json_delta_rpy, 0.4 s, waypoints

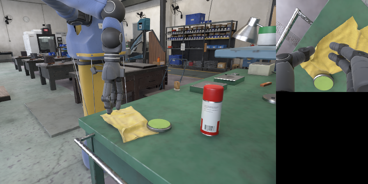R 865 -473 934, 1 -9 -100, -58 81 -8, 35, tips 0 -29 176, 15 28 178, -15 28 178. Camera 1411 -822 1175, -72 64 -28, 67 74 -3

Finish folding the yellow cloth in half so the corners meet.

{"arm": {"position": {"x": -58.5, "y": 14.2, "z": -0.8}, "rotation": {"roll": 3.9, "pitch": 1.7, "yaw": 28.3}, "thumb": {"thumb_x": 0.0, "thumb_y": -0.1, "thumb_z": -0.1}, "index": {"index_x": 0.0, "index_y": 0.4, "index_z": 0.1}, "middle": {"middle_x": 0.0, "middle_y": -0.1, "middle_z": 0.1}}}
